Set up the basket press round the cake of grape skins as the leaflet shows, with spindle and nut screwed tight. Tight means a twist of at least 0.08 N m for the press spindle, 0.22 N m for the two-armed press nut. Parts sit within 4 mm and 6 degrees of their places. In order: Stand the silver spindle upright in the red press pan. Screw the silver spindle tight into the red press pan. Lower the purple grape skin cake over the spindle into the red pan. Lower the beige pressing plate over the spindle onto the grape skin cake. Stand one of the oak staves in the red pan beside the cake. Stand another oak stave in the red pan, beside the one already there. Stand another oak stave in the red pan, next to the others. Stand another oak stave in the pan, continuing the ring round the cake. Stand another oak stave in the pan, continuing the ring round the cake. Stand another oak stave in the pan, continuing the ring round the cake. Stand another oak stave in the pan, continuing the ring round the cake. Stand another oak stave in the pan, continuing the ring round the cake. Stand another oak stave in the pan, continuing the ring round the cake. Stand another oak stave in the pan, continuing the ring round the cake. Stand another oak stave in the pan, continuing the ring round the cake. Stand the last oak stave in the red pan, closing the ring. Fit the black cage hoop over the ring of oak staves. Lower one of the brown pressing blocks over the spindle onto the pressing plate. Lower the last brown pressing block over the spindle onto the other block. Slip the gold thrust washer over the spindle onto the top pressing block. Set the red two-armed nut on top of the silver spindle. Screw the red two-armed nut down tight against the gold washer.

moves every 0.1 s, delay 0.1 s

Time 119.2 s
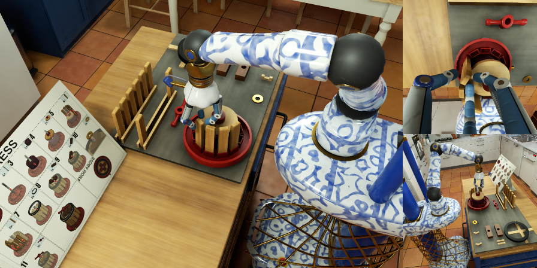C552 R502688417502600502576498564026t500468646i513508647m487507647e568603375

R487464502500480499500
R477476504499466499500e489496518
R470494505499455500500e479502519
R466503506499451500500
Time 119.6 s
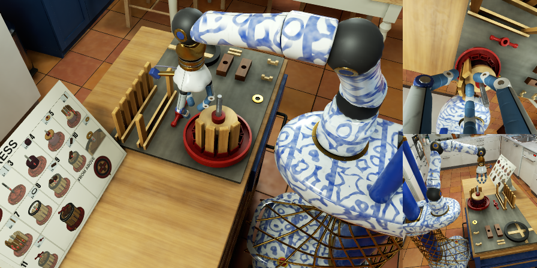C552 R493678418502600502538498592026t500468646i513508647m487507647e564601382

R467504506498451500500
R468504506498451501500
R467504506498450501500
R465505506499450501500e474514517
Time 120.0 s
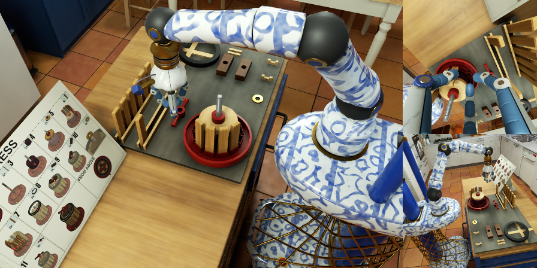C552 R479680421502600501465500594026t500468646i513508647m487507647e553605391

R464508506499451502500e472517516
R461514506499453502500
R459518507499458502500
R466518507499469501500
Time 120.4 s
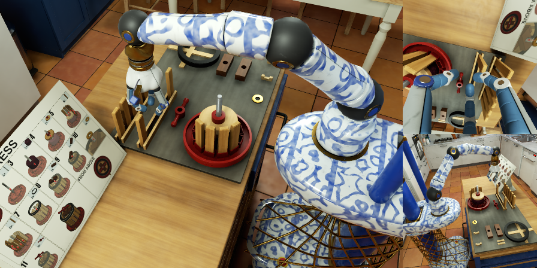C552 R462685423501600501413500549026t500468646i513508647m487507647e539614399

R478514504499482501500
R490507502499492501500
R497502500
R500501500500500501500
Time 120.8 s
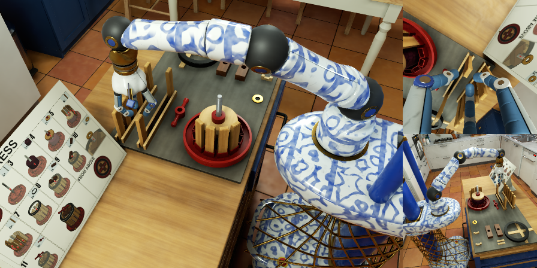C552 R456689425501600500406501534026t500468646i513508647m487507647e534620402

R500500500
hold
R500501501
R499508501
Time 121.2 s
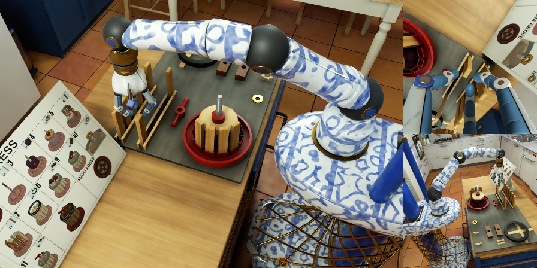C552 R456689425500600500406500534026t500468646i513508647m487507647e534620402

R498515502500501500500
R499518502
R500517501
R501510500
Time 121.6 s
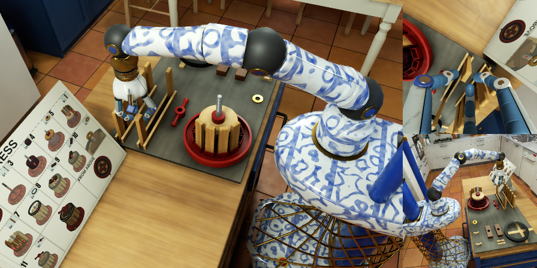C552 R456696425500600500406500535026t500468646i513508647m487507647e533622402

R500503500
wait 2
Rt500504501i495497500m505497500
hold
Rt500505500i495497500m505497500
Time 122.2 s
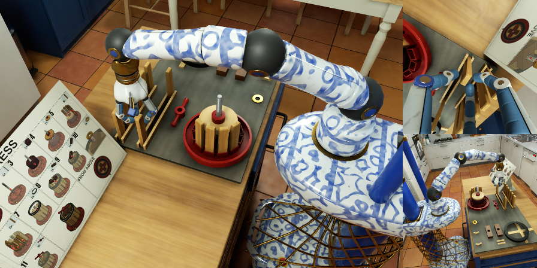C552 R456697425500600500406500535022t500470647i512507647m489506647e533622402

Rt500506499i495497499m505497499
R500500500t500506500i495497500m505497500
Rt500505500i495497500
Rt500505500
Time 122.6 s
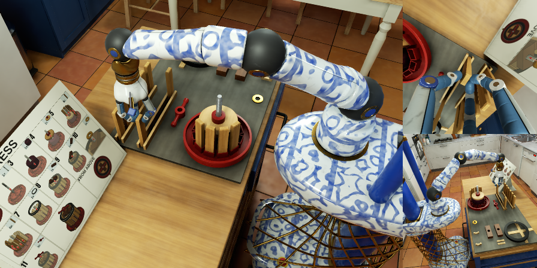C552 R456697425500600500406500535010t500476647i507504648m493503648e533622402

Rt500505498i492496495m508496495
Rt500514494i481489486m519489486
R500499500t500522488i471484475m529484475
R500494500t500525486i469483471m531483471
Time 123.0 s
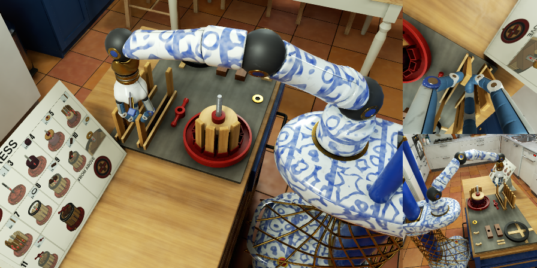C552 R456697425500600500406500535005t500479646i505502647m495502647e533622402

R500488500i469483472m531483472
R500482500
R503478500500501500500
R516477500500505500500
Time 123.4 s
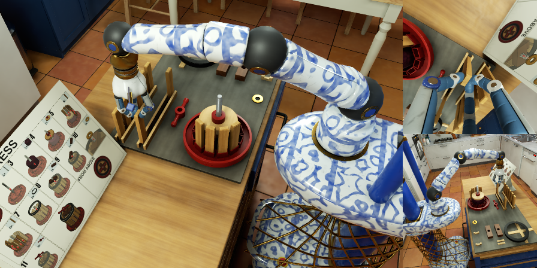C552 R456690425500600500406500535004t500480646i505502646m495502646e534620403

R529479500500513500500e523474487
R530485500500528499500e522480484
R524493499500543498500
R518498499500549498500
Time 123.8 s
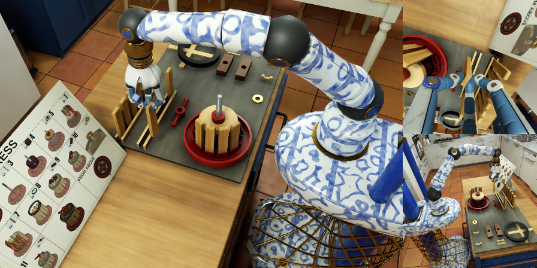C552 R467684425500600500428500569004t500480646i505502646m495502646e543611397

R518499499501550499500
R518499499501550499500e510497483
R518498499501551499500e509499482
R518498499501550499500e508499483
